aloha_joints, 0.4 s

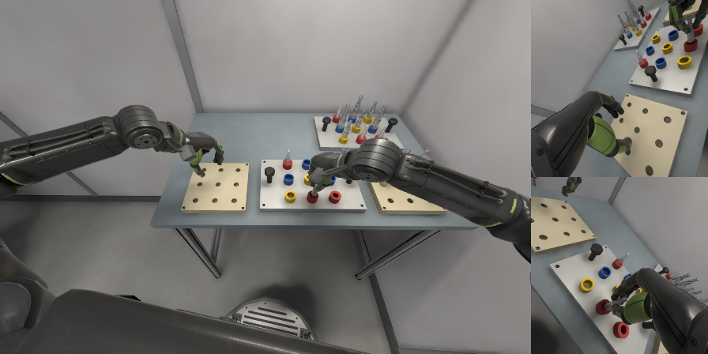R joints 70 41 -76 118 50 -71 48, 459 -70 101, 0 0 -100, 87 50 0, 4, tips 15 36 124, 24 54 126, 6 55 125, -10 43 56, -22 42 51. L joints 75 72 -77 123 68 -57 30, 448 245 127, 1 -1 -100, -90 43 -1, 46, tips 15 -16 124, 23 -78 126, 7 -77 125, -10 -41 66, -21 -39 59. Torso joints 436. Base. Camera 98 15 550, 62 11 -77, 18 -98 0
[1.308, 1.260, -1.352, 2.140, 1.185, -0.997, 0.516, 0.48, 0.015, -0.016, 0.124, 0.023, -0.078, 0.126, 0.007, -0.077, 0.125, -0.010, -0.041, 0.066, -0.021, -0.039, 0.059, 1.223, 0.713, -1.329, 2.067, 0.879, -1.244, 0.831, 0.04, 0.015, 0.036, 0.124, 0.024, 0.054, 0.126, 0.006, 0.055, 0.125, -0.010, 0.043, 0.056, -0.022, 0.042, 0.051, 0.436, 0.000, 0.000, 0.000]

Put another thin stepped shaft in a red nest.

[1.308, 1.260, -1.352, 2.140, 1.185, -0.997, 0.516, 0.48, 0.015, -0.016, 0.125, 0.023, -0.078, 0.125, 0.007, -0.078, 0.125, -0.010, -0.041, 0.066, -0.021, -0.039, 0.059, 1.207, 0.709, -1.336, 2.062, 0.858, -1.234, 0.835, 0.00, 0.015, 0.045, 0.122, 0.023, 0.049, 0.124, 0.006, 0.050, 0.123, -0.010, 0.043, 0.056, -0.022, 0.042, 0.052, 0.436, 0.000, 0.000, 0.000]
